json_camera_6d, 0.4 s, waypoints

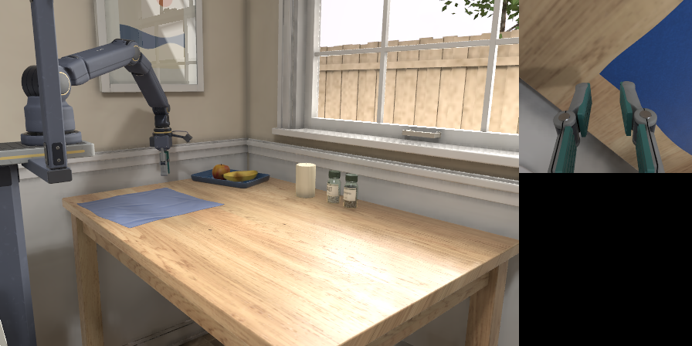R -348 -9 1594, 2 98 20, 2 20 -98, 28. Camera 381, 0 -98 -20
{"arm": {"position": [-0.348, -0.009, 1.594], "rotation": [1.000, -0.022, 0.011, 0.015, 0.204, -0.979], "gripper": 0.028}}

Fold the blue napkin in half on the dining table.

{"arm": {"position": [-0.352, 0.042, 1.606], "rotation": [1.000, 0.007, -0.002, -0.003, 0.200, -0.980], "gripper": 0.028}}
